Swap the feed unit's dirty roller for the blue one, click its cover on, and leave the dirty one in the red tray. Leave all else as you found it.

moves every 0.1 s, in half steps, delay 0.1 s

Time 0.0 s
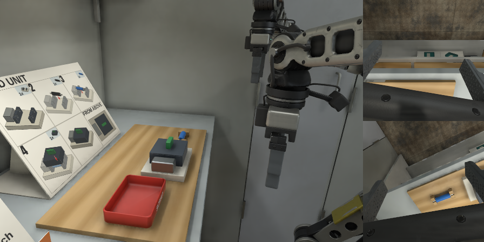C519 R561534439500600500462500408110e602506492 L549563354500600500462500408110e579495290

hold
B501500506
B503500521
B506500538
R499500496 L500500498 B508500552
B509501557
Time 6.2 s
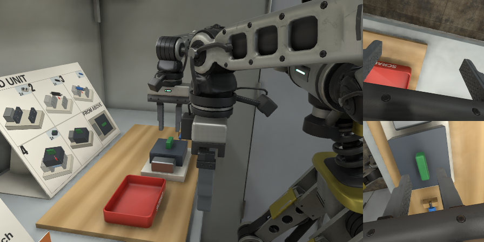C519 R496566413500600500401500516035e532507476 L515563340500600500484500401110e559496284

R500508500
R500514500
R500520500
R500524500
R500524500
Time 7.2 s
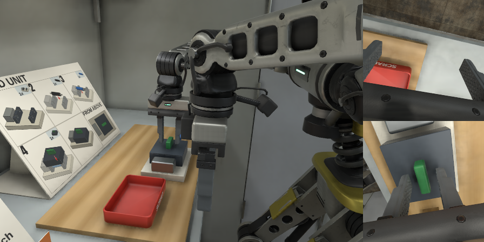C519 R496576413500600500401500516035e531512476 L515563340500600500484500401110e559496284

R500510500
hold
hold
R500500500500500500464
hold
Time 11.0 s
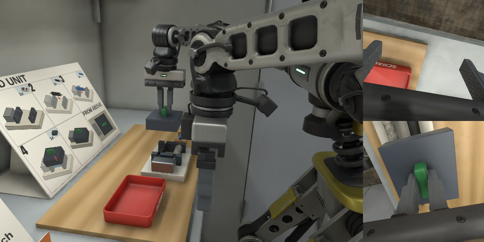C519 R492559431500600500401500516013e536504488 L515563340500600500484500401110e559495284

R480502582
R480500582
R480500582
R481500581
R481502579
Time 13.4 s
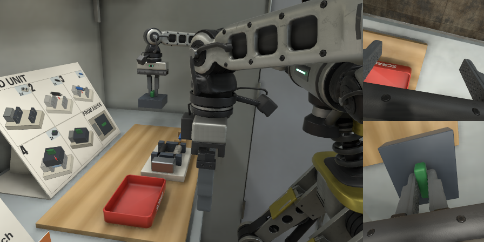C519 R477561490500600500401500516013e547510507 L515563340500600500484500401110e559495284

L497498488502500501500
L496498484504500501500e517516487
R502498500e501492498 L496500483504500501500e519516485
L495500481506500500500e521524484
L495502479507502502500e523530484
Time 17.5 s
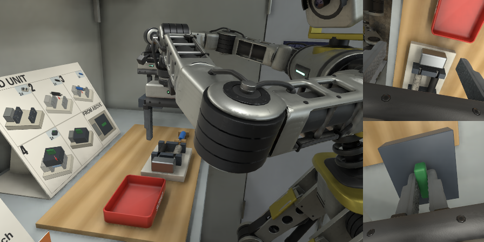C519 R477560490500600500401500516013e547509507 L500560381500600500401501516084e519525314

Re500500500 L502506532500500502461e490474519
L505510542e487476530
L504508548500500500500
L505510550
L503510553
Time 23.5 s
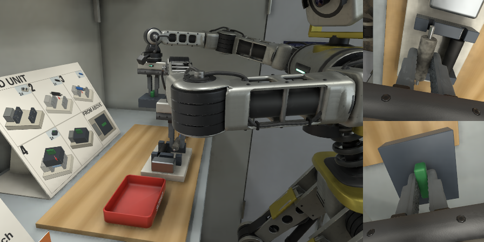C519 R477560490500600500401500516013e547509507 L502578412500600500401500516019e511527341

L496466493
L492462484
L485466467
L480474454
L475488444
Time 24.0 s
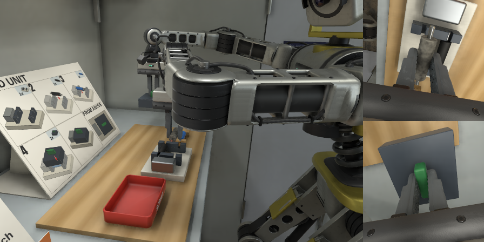C519 R477561490500600500401500516013e547509507 L499569407500600500401500516019e511523337

L473498441
L472502439e512494449
L472502439
L473500441
L473502441
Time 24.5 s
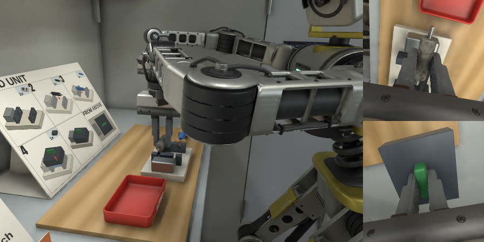C519 R477561490500600500401500516013e547509507 L492568390500600500401500516019e514522324

L472502439
L472500439
L472502439
L473508441
L476524448
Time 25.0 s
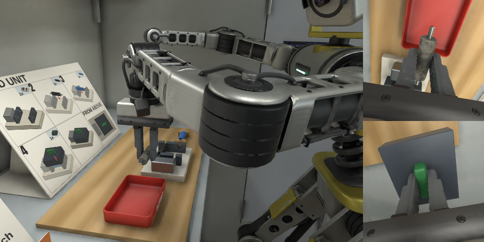C519 R477560490500600500401500516013e547509507 L485569373500600500401500516019e520523312

L479540460
L487552474
L495558487
L499556496e503516497
L500548498
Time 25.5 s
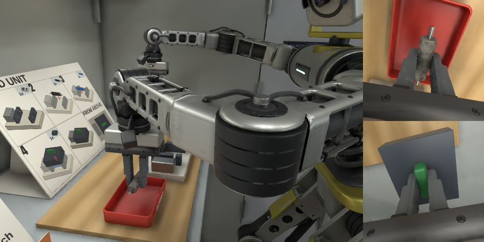C519 R477560490500600500401500516013e547509507 L481582365500600500401500516019e523528307

L500538500
L500530500
L500520502
L500512502
hold
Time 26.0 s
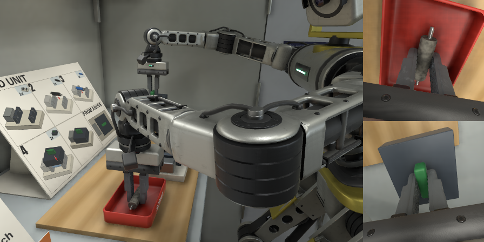C519 R477560490500600500401500516013e547509507 L481590366500600500401500516019e523531307

hold
hold
L500500500500500500515
L500500500500500500514
hold
hold
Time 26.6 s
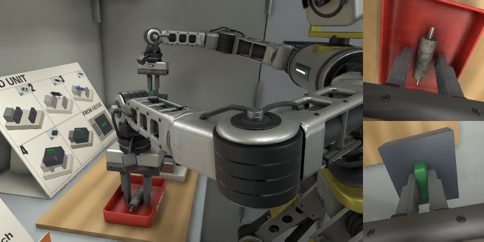C519 R477560490500600500401500516013e547509507 L481591366500600500401500516033e523532307

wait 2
L500496500
L500490500
L500478500
L500468500
L500458500
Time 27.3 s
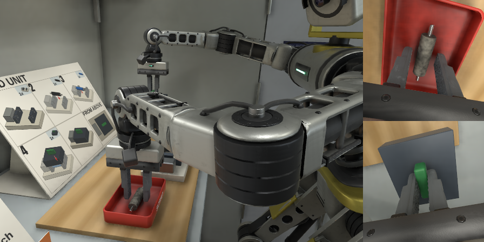C519 R477560490500600500401500516013e547509507 L481587365500600500401500516033e523531307

L500448500
L502438510
L506434523
Re500500500 L514448548e481474530
L520466569e474482544
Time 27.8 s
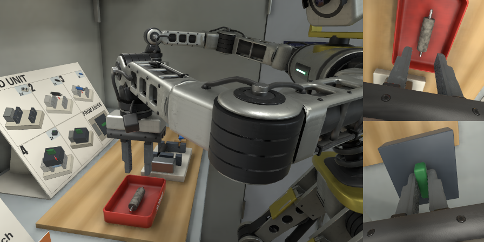C519 R477560490500600500401500516013e547509507 L482572369500600500401500516033e522525309

L523486581e471490555
L524496585
L524500587
L524500587
L526502586
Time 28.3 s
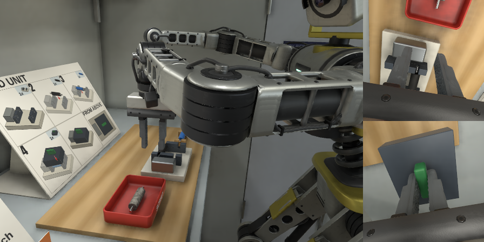C519 R477560490500600500401500516013e547509507 L488569392500600500401500516033e515523323

L526502586
L526502586
L524500587e491494577
L524500587e495492578
L524498587e501494578
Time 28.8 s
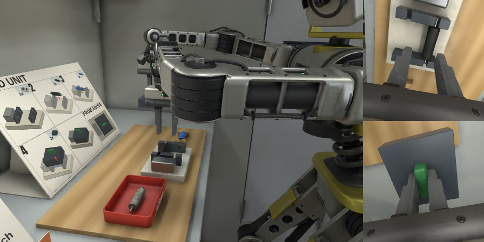C519 R477560490500600500401500516013e547509507 L495569416500600500401500516033e510523344

L524498587e506498579
L524500585e511498582
L524500585e516494580
L524500585
L525508580
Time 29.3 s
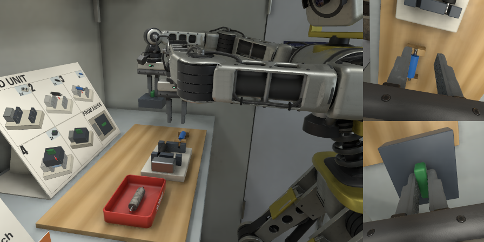C519 R477561490500600500401500516013e547509507 L501569440500600499401500516033e512521367

L522520571
L515534550
L508542531
L504540516
L502532508
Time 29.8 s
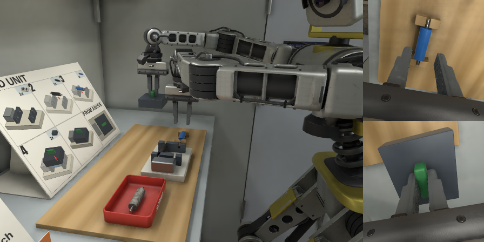C519 R477560490500600500401500516013e547509507 L506577454500600500401500516033e518524383

L500522502
L500516500
hold
hold
hold
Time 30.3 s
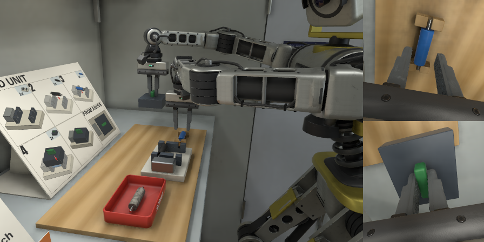C519 R477560490500600500401500516013e547509507 L506582455500600500401500516033e519527384

hold
L500504498
L498508499
L500514500
L500520502
L500522500
L500522500
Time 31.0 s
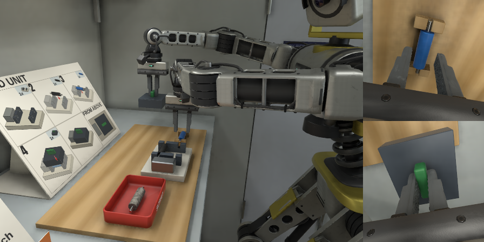C519 R477560490500600500401500516013e547509507 L506584455500600500401500516033e519529384

L500522498
L501520498
L500516500
L500510500e500498500
L500504500
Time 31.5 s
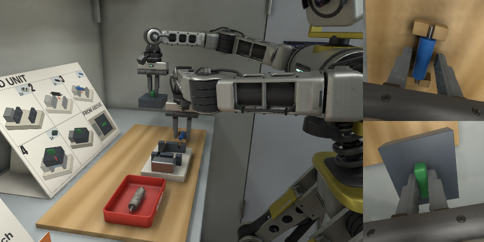C519 R477560490500600500401500516013e547509507 L506590454500600500401500516033e519532384

hold
hold
L500500500500500500467
hold
hold
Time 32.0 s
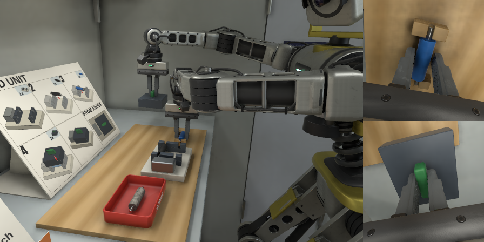C519 R477560490500600500401500516013e547509507 L506591454500600500401500516019e519531384

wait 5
L498496500
L498492500
L498484500
L498476500
L500468500
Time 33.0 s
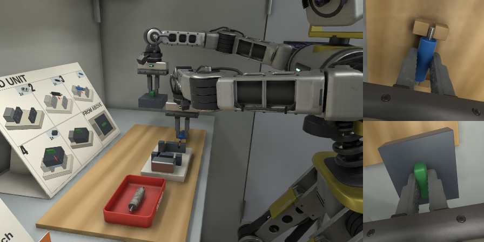C519 R477560490500600500401500516013e547509507 L506589454500600500401500516019e519531384

L502462500
L500454500
L499450496
L500452485
L499460471
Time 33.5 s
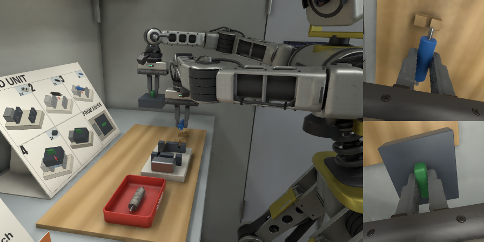C519 R477561490500600500401500516013e547509507 L505578454500600500401500516019e519525383

L495474458
L495488450e478492448
L494496446e480494445
L494498446
L496500445
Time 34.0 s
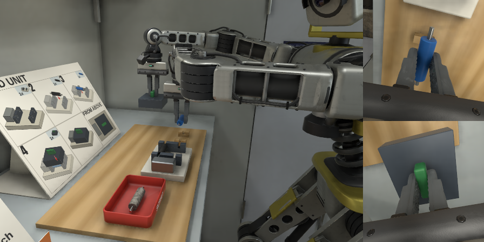C519 R477560490500600500401500516013e547509507 L504572443500600500401500516019e513522371

L496500445
L494500446
L495500448
L495500448
L494502446
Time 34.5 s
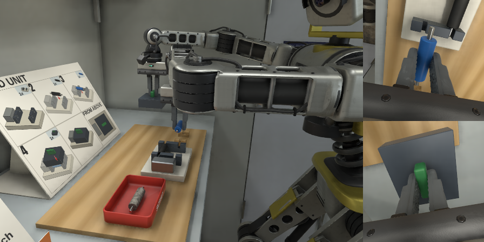C519 R477561490500600500401500516013e547509507 L503571428500600500401500516019e510523356

L494506446
L495510450
L496518460e502506460
L497526472e503508470
L498526486e502508483
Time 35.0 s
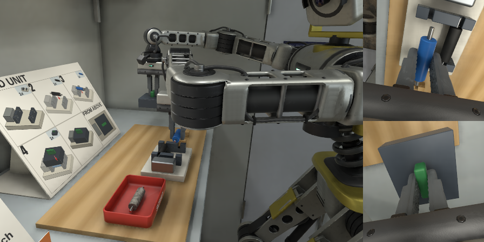C519 R477560490500600500401500516013e547509507 L502574414500600500401500516019e510525342

L499522494
L500514498
L500510500
hold
hold
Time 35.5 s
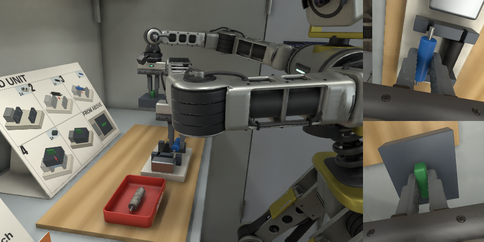C519 R477560490500600500401500516013e547509507 L502579412500600500401500516019e511527340

hold
L502502500
L502504500
L500508498
L500510498
L500510500
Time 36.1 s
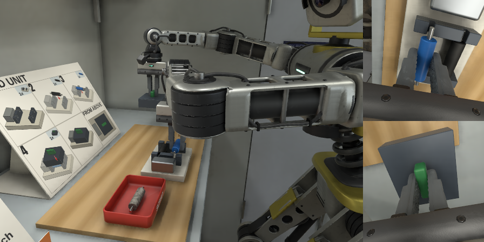C519 R477560490500600500401500516013e547509507 L502580412500600500401500516019e511528340

L500510502
L500508502
L500506500
hold
hold
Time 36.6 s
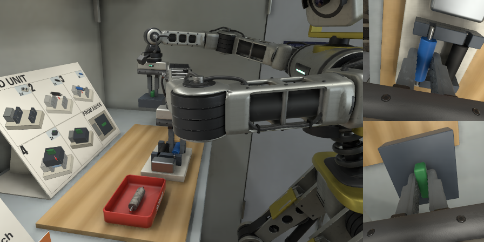C519 R477560490500600500401500516013e547509507 L502583412500600500401500516019e511529340

hold
L500500500
L500502500
L500504500
L500506500
L500508500
L500508500
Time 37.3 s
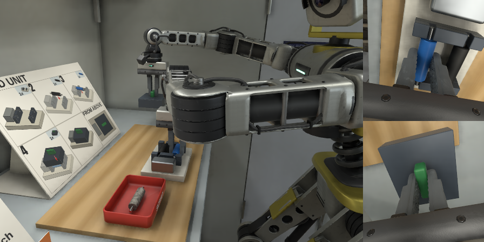C519 R477560490500600500401500516013e547509507 L502584412500600500401500516019e511530340

L500508500
L500508500
L502508500
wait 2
L502512500
hold
L502516500
L502518500
L502520500
L502522500
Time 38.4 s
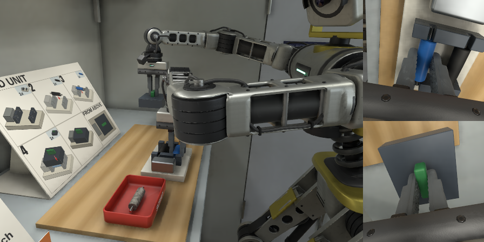C519 R477560490500600500401500516013e547509507 L502585412499600500401499516019e511530340

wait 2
L502520500
L502516500
L502512500
L502508500
L502504500
L502500500
L502498500
L500496500
L500496500
hold
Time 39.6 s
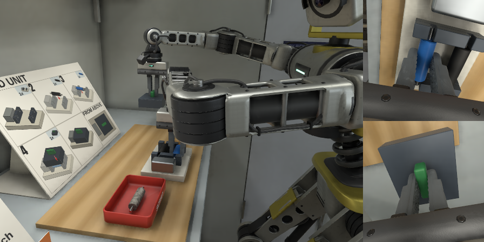C519 R477560490500600500401500516013e547509507 L502585412500600500401500516019e511530340

hold
L500494500
L500490500
L500488500
L500488500
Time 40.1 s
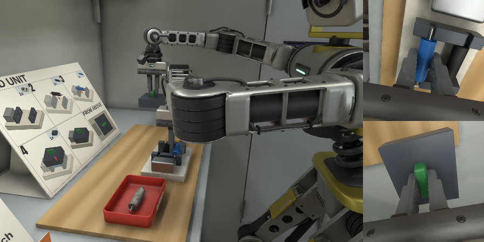C519 R477560490500600500401500516013e547509507 L502583412500600500401500516019e511530340

L500488500
L500492500
L500500500
L500506500
L500510500
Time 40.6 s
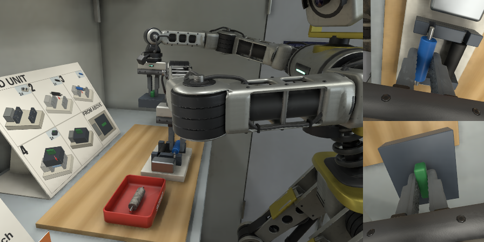C519 R477560490500600500401500516013e547509507 L502581412500600500401500516019e511529340

L500510500
L500512500
L500512500
L500512500
L500510500
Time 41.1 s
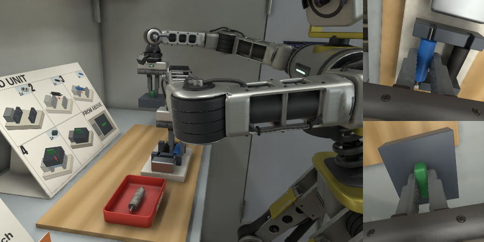C519 R477560490500600500401500516013e547509507 L502584412500600500401500516019e511530340

L500510500
L500514500
L500518500
L500524498
L500526498
L500530500
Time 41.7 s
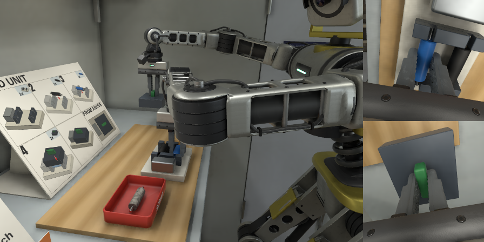C519 R478560490500600500401500516013e547509507 L502585412499600500401499516019e511531340

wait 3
L500522498
L500516498
L500510498
L500504500
L500502500
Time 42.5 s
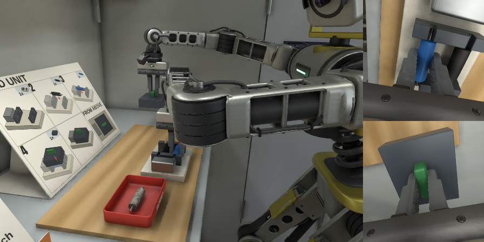C519 R477560490500600500401500516013e547509507 L502585412500600500401500516019e511531340

L500502500500500500514
L500500500500500500512
hold
hold
hold
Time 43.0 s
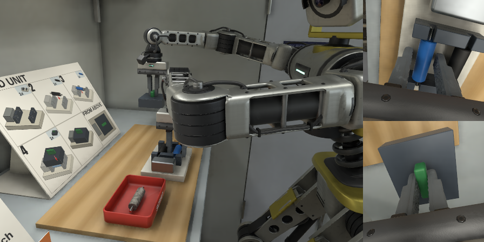C519 R477560490500600500401500516013e547509507 L502585412500600500401500516031e511531340

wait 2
L500496500
L500488498
L502476500
L500464500e498478500
L500450500e498466499
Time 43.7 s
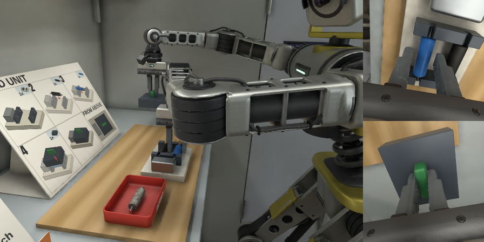C519 R477560490500600500401500516013e547509507 L502581412500600500401500516031e511530340

L499440494
L499440482
L501444465
L501462446
L500480436
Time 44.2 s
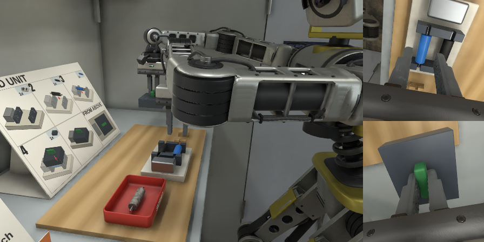C519 R477560490500600500401500516013e547509507 L502567408500600500401500516031e511521337

L503492429
L502496427
L503496429
L503496431
L501498430
